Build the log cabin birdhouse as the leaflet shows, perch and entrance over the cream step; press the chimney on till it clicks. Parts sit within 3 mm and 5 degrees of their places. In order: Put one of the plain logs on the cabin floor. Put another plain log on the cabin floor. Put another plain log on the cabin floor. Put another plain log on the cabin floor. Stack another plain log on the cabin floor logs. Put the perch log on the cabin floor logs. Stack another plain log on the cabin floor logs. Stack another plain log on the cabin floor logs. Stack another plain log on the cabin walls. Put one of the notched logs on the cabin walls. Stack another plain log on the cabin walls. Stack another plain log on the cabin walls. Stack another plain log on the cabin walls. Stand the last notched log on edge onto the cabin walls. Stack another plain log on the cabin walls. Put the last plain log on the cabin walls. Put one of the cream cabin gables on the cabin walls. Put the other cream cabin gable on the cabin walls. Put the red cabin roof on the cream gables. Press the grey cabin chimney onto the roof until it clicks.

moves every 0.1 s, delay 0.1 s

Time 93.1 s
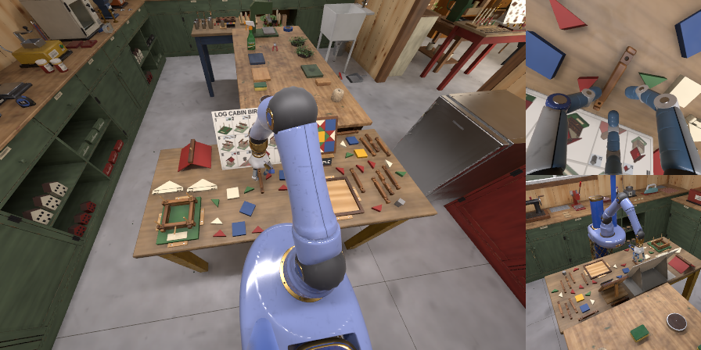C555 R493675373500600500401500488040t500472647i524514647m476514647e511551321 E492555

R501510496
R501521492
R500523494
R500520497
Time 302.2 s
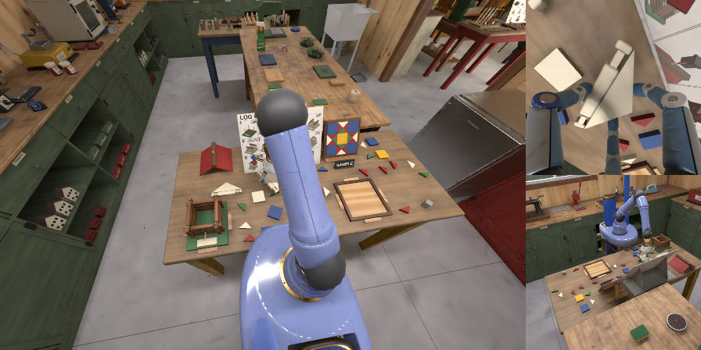C555 R508677368500600500579500562061t500458646i533518646m468518646e506550318 E492555

B483463501
B485466500
Ri488489496m510489496 B489474500
B493484500
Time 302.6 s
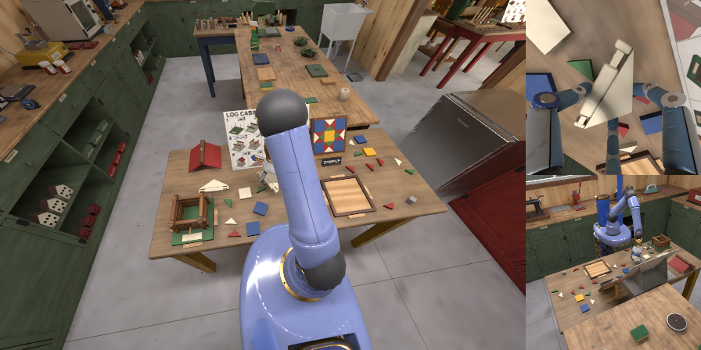C555 R508677368500600500579500562061t500458647i533517646m468518646e505550318 E492555

hold
hold
hold
hold
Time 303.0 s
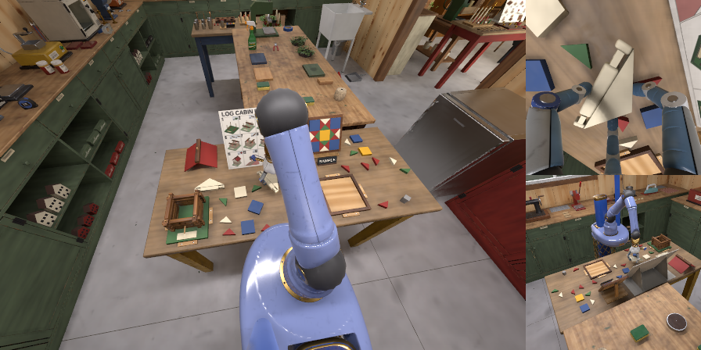C555 R508677368500600500579500562062t500458647i533517646m468517646e506550318 E492555

R501509500
R501519500
R501520501
R500515500
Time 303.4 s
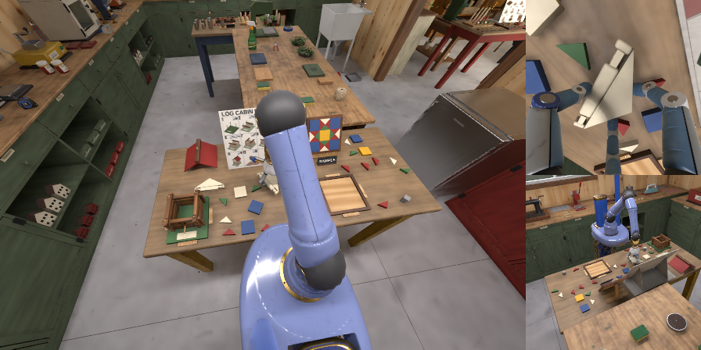C555 R509681368500600500579500562062t500458647i533517646m468517646e505553320 E492555

R500512500
R500511499
R500507500
hold
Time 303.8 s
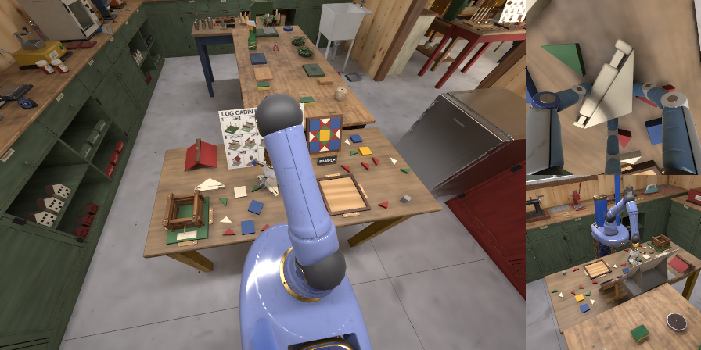C555 R509688368500600500579500562062t500458647i533517646m468517646e505556324 E492555

hold
Rt500512497i492491497m508492497
Rt500504499i497497499m503497499
Rt500499500i501500500m499500500
Rt500499500i501501500m499501500
Rt500499500i501501500m498501500
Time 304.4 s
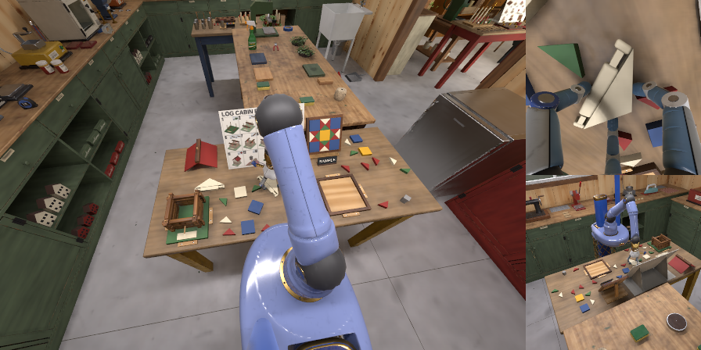C555 R509688368500600500579500562064t500456646i534518646m467518646e505557324 E492555

Rt500498500i502501500m498501500
Rt500495500i506504500m494503500
Rt500493500i508505500m492505500
Rt500497500
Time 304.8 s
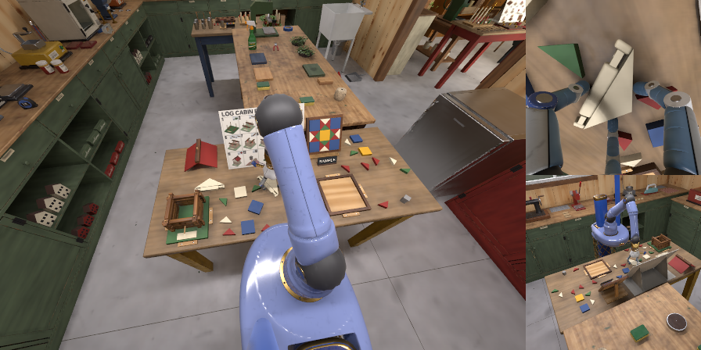C555 R509688368500600500579500562073t500452647i538521646m463520646e505557324 E492555

Ri504503500m496503500
R500499500t500501500
R500492500t500501500
R500484500
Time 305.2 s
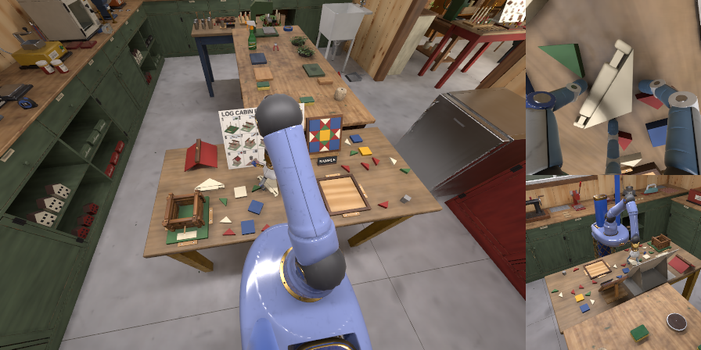C555 R509688368500600500579500562083t500450647i543524646m458524646e505557324 E492555

R501482499
R501485500
R500491500
hold
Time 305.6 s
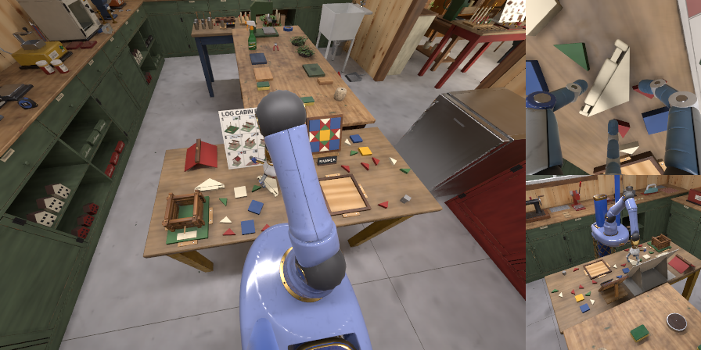C555 R509681368500600500579500562083t500450647i543524646m458524646e506552320 E492555

hold
hold
R501499501499487500500t500495500i505503500m495503500
R502498502499474501500t500489500i509506500m490506500
R503497502499463501500t500485500i513508500m486508500
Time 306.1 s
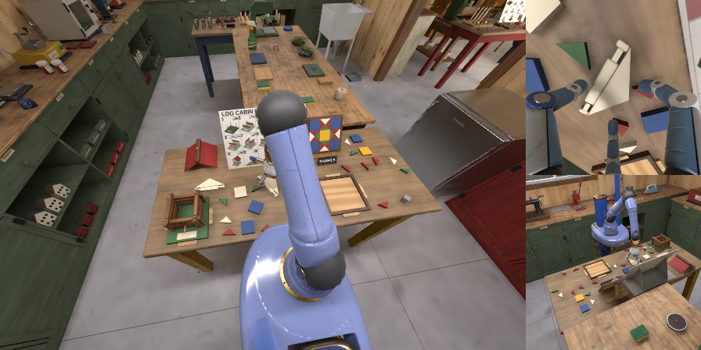C555 R509681368500600500574500568085t500449647i544525646m457525646e506552320 E492555

R503496502499456501500t500483500i515509500m485509500
R503496503499453500500t500482500i516509500m484509500
R504497503499452500500t500484500i515509500m485509500
R504498503499452500500t500485497i515509496m485509496
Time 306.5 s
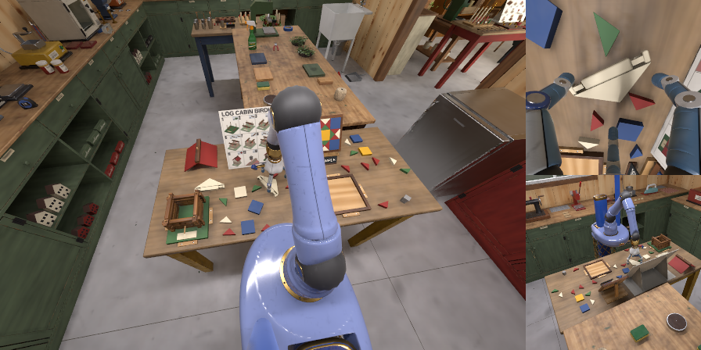C555 R510679369500600498520502598127t500428647i562536647m439535647e513551322 E492555

R503498503499453500500t500486493i514508493m486509493
R503497502499453499500t500484489i515508489m485509489
R503497502499453499500t500483488i515508489m485509489
R503497503499452499500t500487491
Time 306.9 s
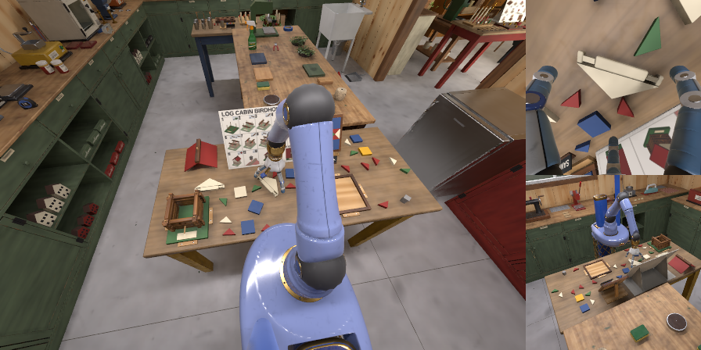C555 R511678370502600497450504586142t500408640i580546640m420546640e520551323 E492555

R503498503499452499500t500494496
R503499502499453498500t500499498
R503500502500453498500i501501499
R503500502500453498500
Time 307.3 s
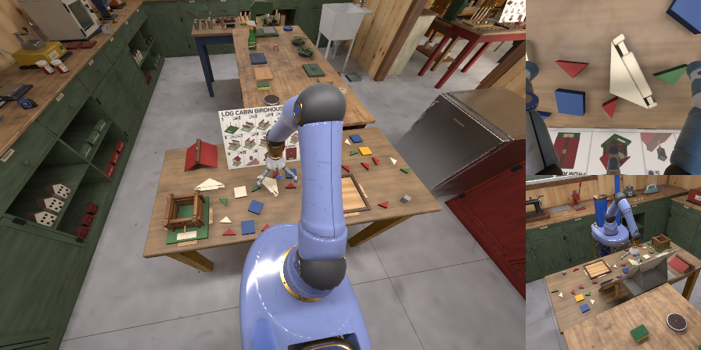C555 R513677371505600498405506531142t500396631i590552633m410552633e525551324 E492555

R503500502500454498500
R503501502501457499500
R503501502501462499500
R502500501500474499500
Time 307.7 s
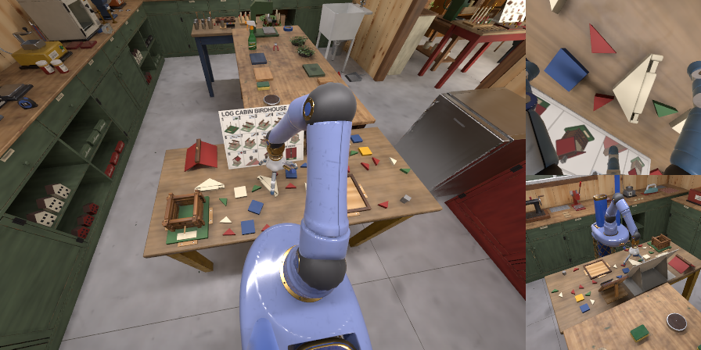C555 R514678372507600503408508462142t500396631i590552632m410552633e530551324 E492555

R501500500500486499500
R501500500500494500500
hold
R500500500500500500500
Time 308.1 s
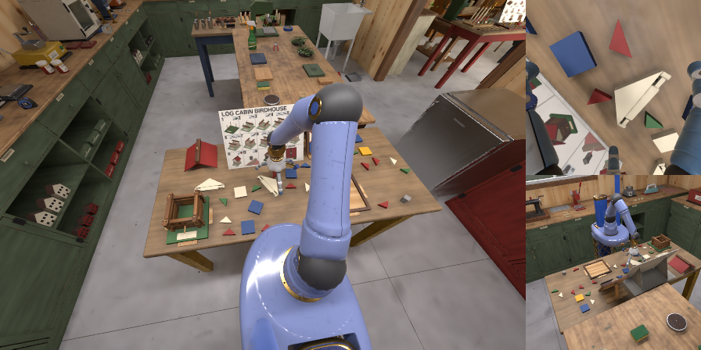C555 R515678373507600505422508438142t500396631i590552632m410552633e533551325 E492555

hold
hold
hold
hold
R497512499
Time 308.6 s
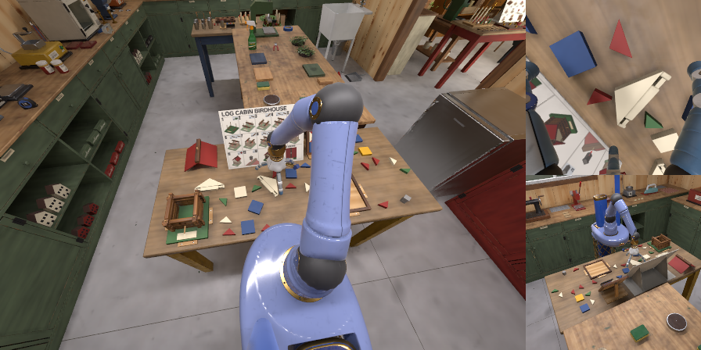C555 R514678373507600505422508438142t500396631i590552632m410552633e533551325 E492555

R494525498
R495527499
R498521499
R500511499
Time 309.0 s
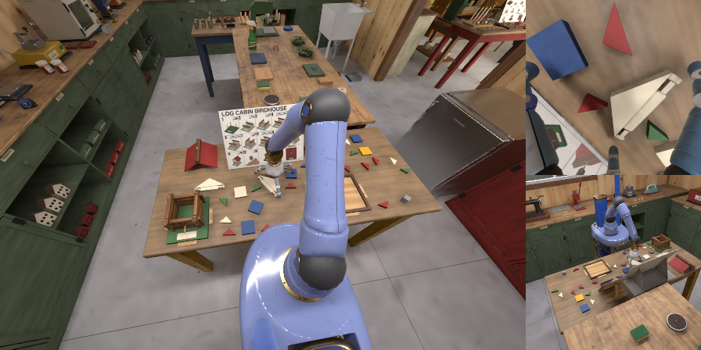C555 R513687372507600505422508439142t500396631i590552632m410552633e530556329 E492555

hold
R500500500
hold
Rt500501502i497498502m502499501
Rt500507506i492495506m507496505
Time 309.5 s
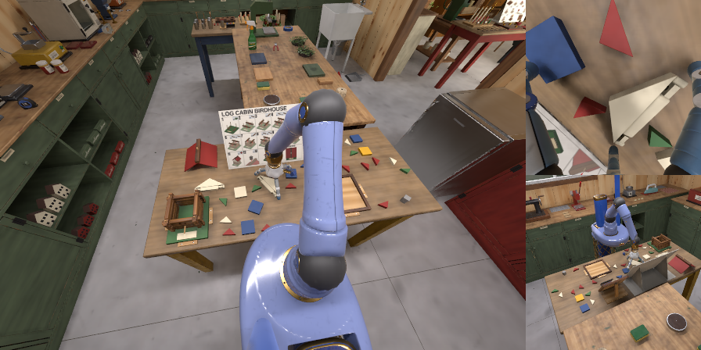C555 R513689372507600505422508438142t500396631i590552632m410552633e529558331 E492555

Rt500511509i489494508m510494508
Rt500505504i496498503m504498503
Rt500508504i490494505m510494505
Rt500518507i475485510m525485510
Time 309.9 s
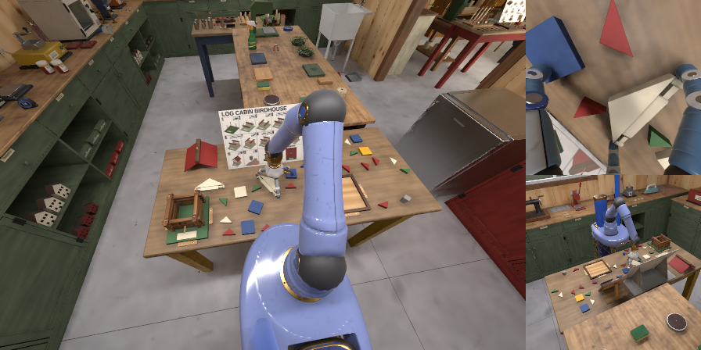C555 R513689372507600505422508438142t500405638i582548638m417548638e529558331 E492555

Rt500530510i458476511m541476511
Rt500529507i455477509m545477509
Rt500526506i455482508m545482508
Rt500492499i498508502m502507502
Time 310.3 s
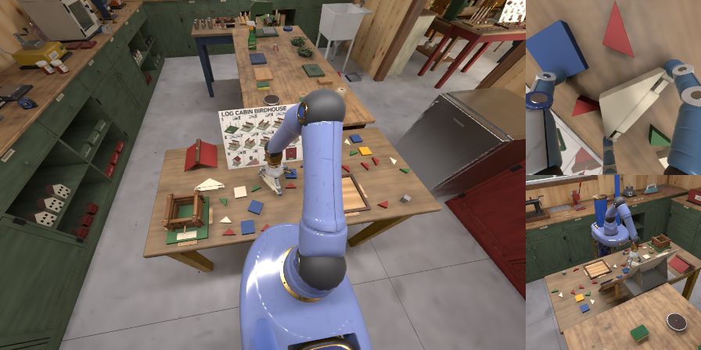C555 R513688373508599506422510439142t500422645i579531642m421532642e528557330 E492555

Rt500483495i502514499m499513499
Rt500481493i501514499m499513499
Rt500487494i499508499m501508499
Rt500498499i496507500m504507500
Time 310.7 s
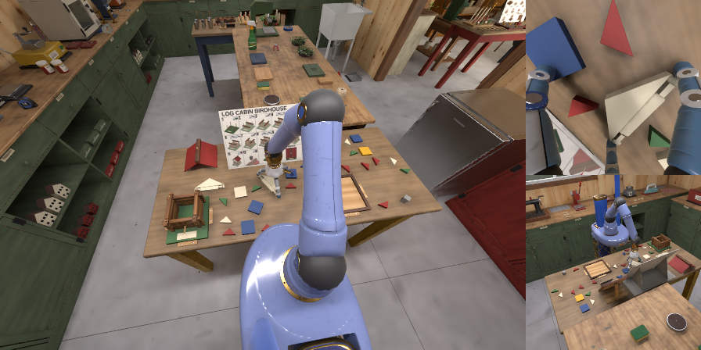C555 R513689372507600505422509439142t500406640i583545640m417544640e528557330 E492555

Rt500504502i494506501m506506501
Rt500506503m506504502
Ri493500502m507501502
Ri493498503m508498504
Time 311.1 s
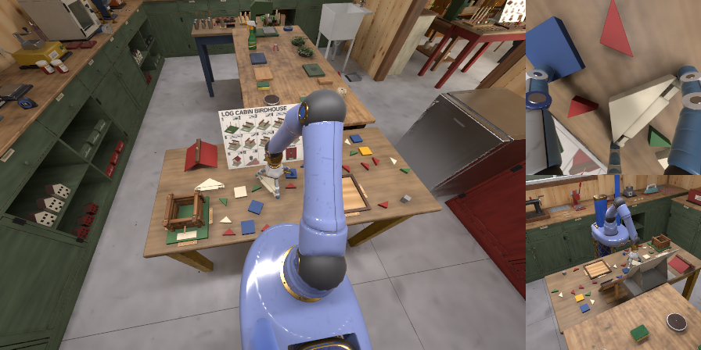C555 R513689372507600505422509439142t500407641i582552639m418552638e529558331 E492555

Rt500503501i492497504
Ri492496505m509496505
R500499500i491495505m509495505
Ri490495505m510495506
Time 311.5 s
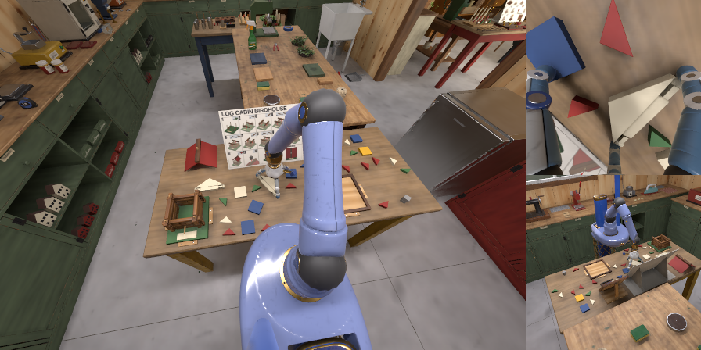C555 R513689372507600505422509439142t500409641i582550639m418550639e529558330 E492555

R500499500i490496505m510495505
R500498500i490496505m511496505
R500496500i489497505m512496505
R500487500m512497506
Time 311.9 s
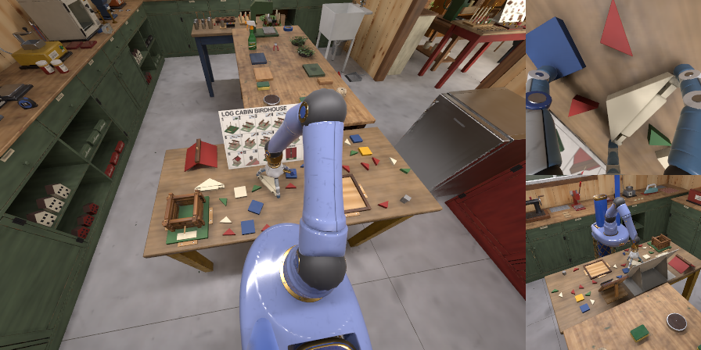C555 R513688372507600505422509439142t500410642i581546640m419546640e529557330 E492555

R497477498t500499500i488497506
R482472492i487497506m512498506
R465472486m513497506
R453471482i486498506
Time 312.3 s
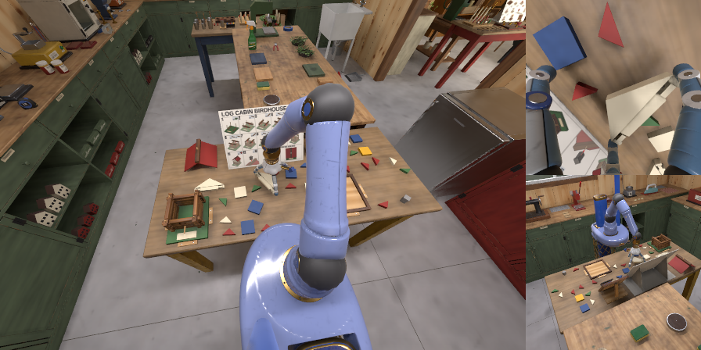C555 R507679370507600505422509439142t500409642i581545640m419546641e529552325 E492555

R449470480500499500500m514497506
R448470479501498499500i485498506m515498506
R447470478503496496500
R446471477510489489500i484498507m516498506
